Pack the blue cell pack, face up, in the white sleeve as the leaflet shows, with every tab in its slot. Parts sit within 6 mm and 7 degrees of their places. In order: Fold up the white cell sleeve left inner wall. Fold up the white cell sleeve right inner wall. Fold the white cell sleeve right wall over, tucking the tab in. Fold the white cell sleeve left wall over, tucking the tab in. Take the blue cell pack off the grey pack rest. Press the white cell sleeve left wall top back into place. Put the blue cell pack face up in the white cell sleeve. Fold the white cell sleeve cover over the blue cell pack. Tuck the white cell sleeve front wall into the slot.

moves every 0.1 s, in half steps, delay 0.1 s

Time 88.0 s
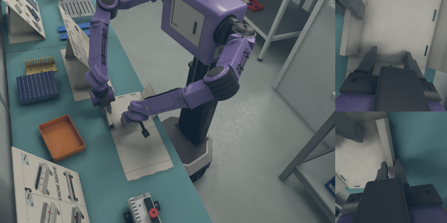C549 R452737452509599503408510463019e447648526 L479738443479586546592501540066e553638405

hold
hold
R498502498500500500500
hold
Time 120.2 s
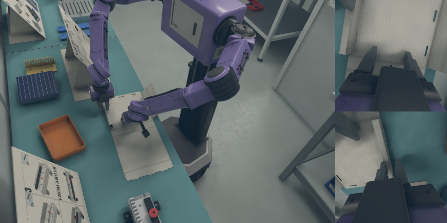C549 R449732451500600499407499464022e446641528 L479738443479586546591501540066e554638405

R498508498
hold
R498510498
R498512498
R498516498
R500518498
R500520498
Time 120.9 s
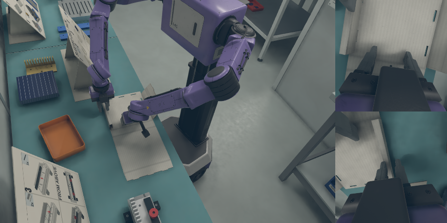C549 R449732451500600499407499464022e446641527 L479738443479586546591501540066e554638405

R498520498
hold
hold
hold
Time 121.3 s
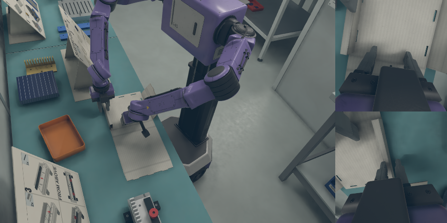C549 R449732452500600499407500464022e446641527 L479738443479586546591501540066e553638405

L500518498
R496520497500500500500
hold
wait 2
R496516497
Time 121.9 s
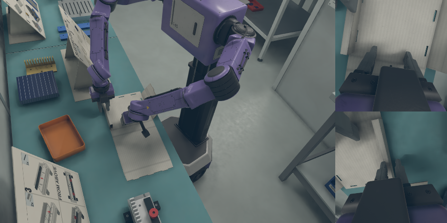C549 R450732452500600499407500464022e446641527 L479738443479586546591501540066e553638405

R496512497
R494508497
R494504497
R495498495
R495492495 L500516498
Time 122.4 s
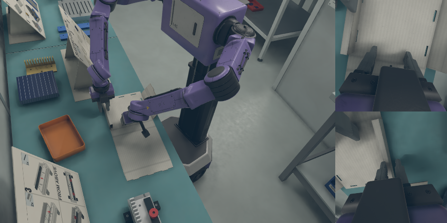C549 R449732452500600499407500464022e446641527 L479738443479586546591501540066e554638405

R496484497
R498478498
hold
R498492498
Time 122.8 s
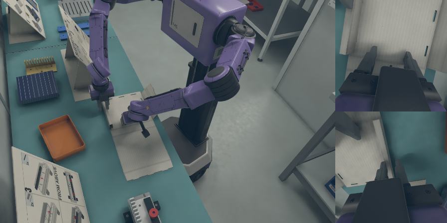C549 R449729451500600499407499464022e446639528 L479738443479586546591501540066e554638405

hold
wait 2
R498504498
R498508498500500502500e498510500
R498512498499500504500
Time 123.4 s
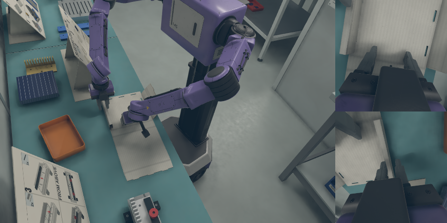C549 R449729451500600499407499464022e446638528 L479738443479586546591501540066e554638405

R498514498499500506500
R499514496499500508500
R501514496
R501512496499500506500
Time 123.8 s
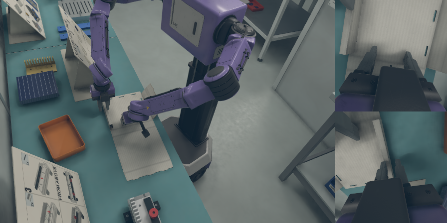C549 R449731451496600498407496464022e446639528 L479738443479586546591501540066e553638405

R498510498
R498508498499500504500
hold
hold
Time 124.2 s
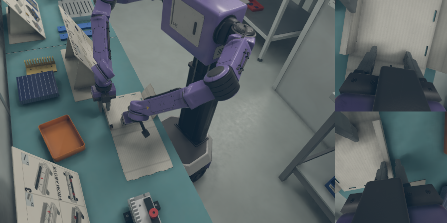C549 R450732451493600497407493464022e446639527 L479738443479586546591501540066e553638405

hold
R498506498
R498512498
R498518498
R498522498
R498524498
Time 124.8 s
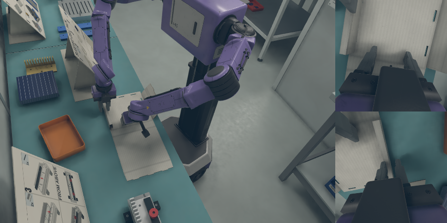C549 R450732451493600497407493464022e446639527 L479738443479586546591501540066e553638405

R496524497
R496524497
R496526497 L500518498
hold
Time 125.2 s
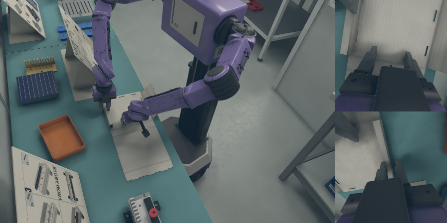C549 R450732451494600497407493464022e447640527 L479738443479586546591501540066e553638405

hold
R496528497
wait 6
R494528497
hold
hold
hold
R493526495
R493528495
hold
R491528494
hold
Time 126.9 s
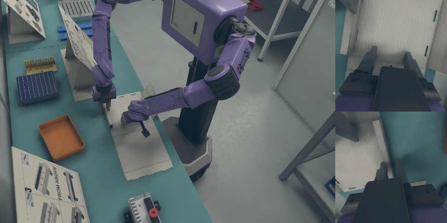C549 R450732451494600497407493464023e447640527 L479738443479586546591501541066e553638405

L498520498
hold
R489528494
hold
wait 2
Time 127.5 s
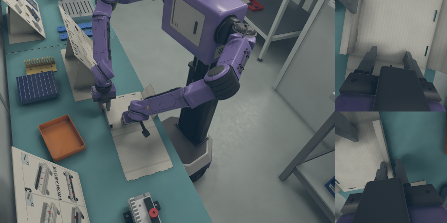C549 R449732451494600497407494464023e447640526 L479738443479586546591501541066e553638405

R491528494
hold
R489528494
hold
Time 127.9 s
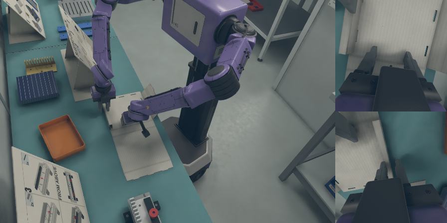C549 R449732451494600497407493464022e447640526 L479738443479586546591501541066e553638405

R491530494
hold
hold
hold
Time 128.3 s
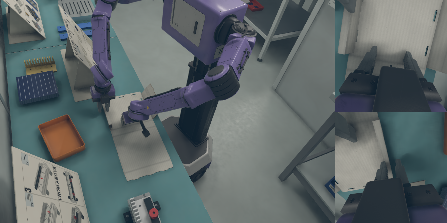C549 R449732451494600497407493464022e447640526 L479738443479586546591501541066e553638405

R491528494
hold
hold
R491530494
hold
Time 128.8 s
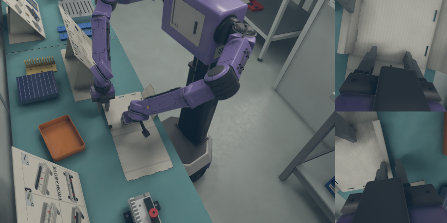C549 R448732451494600497407493464022e447640526 L479738443479586546591501541066e553638405

hold
R493528495
hold
R493530495
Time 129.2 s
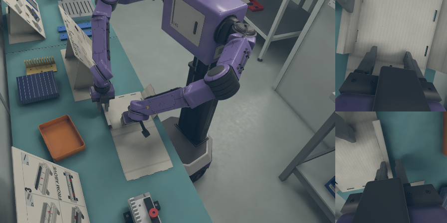C549 R448733451494600497407493464022e447640526 L479738443479586546591501541066e553638405

R491528494
hold
R493530495
hold
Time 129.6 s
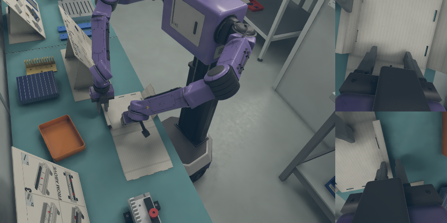C549 R447733450494600497407493464022e447641526 L479738443479586546591501541066e553638405

R495528495
hold
R495530495
hold
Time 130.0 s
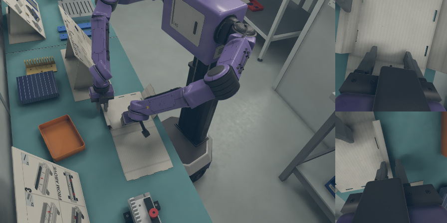C549 R447733450493600497407493464022e447641526 L479738443479586546591501541066e553638405

R495528495
hold
R497528495
R497530495
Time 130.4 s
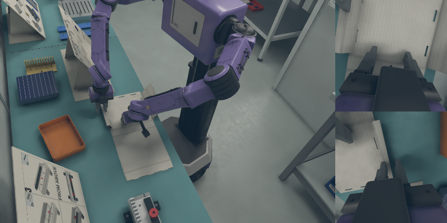C549 R447733450493600497407493464022e447641526 L479738443479586546591501541066e553638405

hold
R497528495 L498518498
hold
R497528495
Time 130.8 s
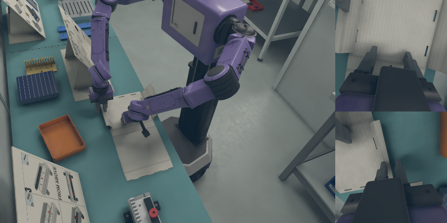C549 R446733450493600497407493464022e447641526 L479738443479586546591501541066e553638405

hold
R499530496
R498528498
hold
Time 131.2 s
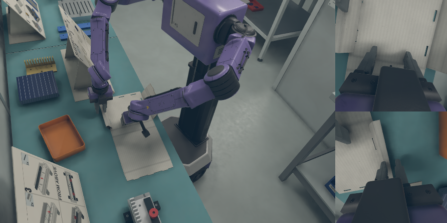C549 R446733450493600497407492464021e447641526 L479738443479586546591501541066e553638405

R500528498
hold
R500530498
hold
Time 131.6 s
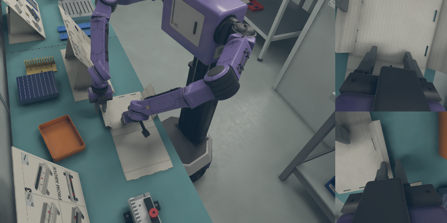C549 R446733450493600497407492464021e447641526 L479738443479586546591501541066e553638405

hold
R502528498
hold
hold
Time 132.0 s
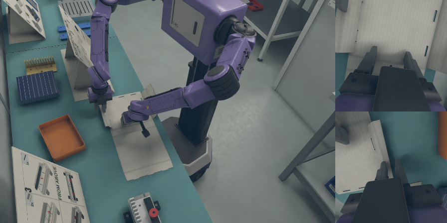C549 R445733450493600497407492464021e447641526 L479738443479586546591501541066e553638405

hold
R504528499
hold
hold
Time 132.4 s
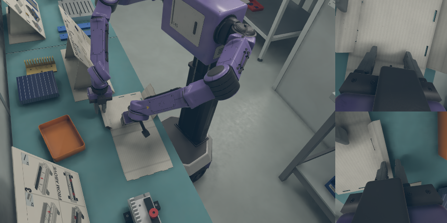C549 R445734450493600497407492464021e447641526 L479738443479586546591501541066e553638405

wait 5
R504528499
hold
hold
hold
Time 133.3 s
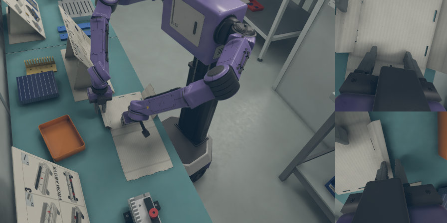C549 R445734450492600497407492464021e447641526 L479738443479586546591501541066e553638405

hold
hold
R504530499
hold
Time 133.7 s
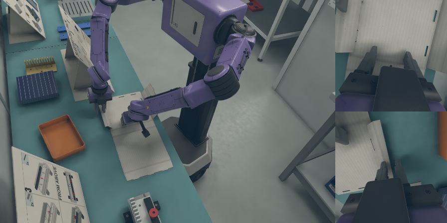C549 R445734450492600497407492464021e447641526 L479738443479586546591501541066e553638405

hold
R506528499
hold
hold
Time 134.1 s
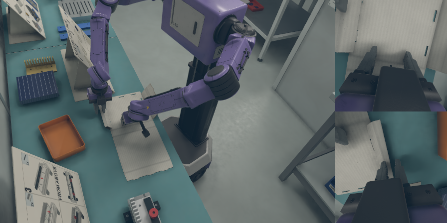C549 R445734449492600497407492464021e447641526 L479738443479586546591501541066e553638405

hold
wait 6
R506528499
hold
hold
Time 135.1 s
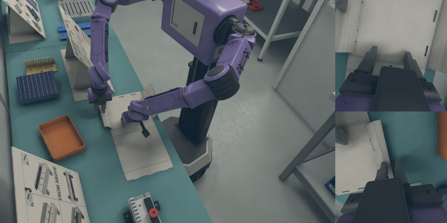C549 R445734449492600497407491464021e447642526 L479738443479586546591501541066e553638405

hold
R508528499
hold
hold
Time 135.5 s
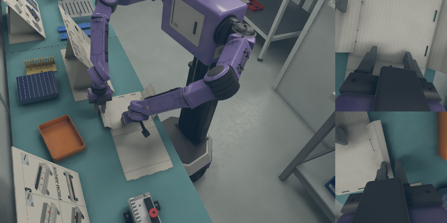C549 R445734449492600497407491464021e447642525 L479738443479586546591501541066e553638405

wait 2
R508526501
R510524502
R512522502
R512522502
R506514501
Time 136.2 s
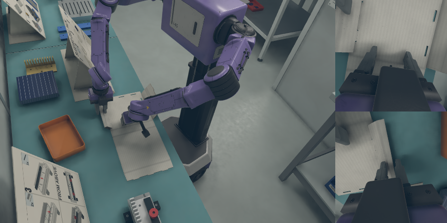C549 R447736450493600497407492464022e447642525 L479738443479586546591501541066e553638405

R500506500 L500516498
R500510500
R500514500
R502516498
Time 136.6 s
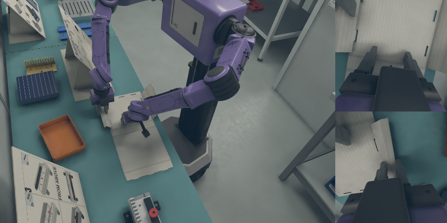C549 R447737450493600497407493464022e447642525 L479738443479586546591501541066e554638405

R504516501
R506514501
R506514501
R506516501
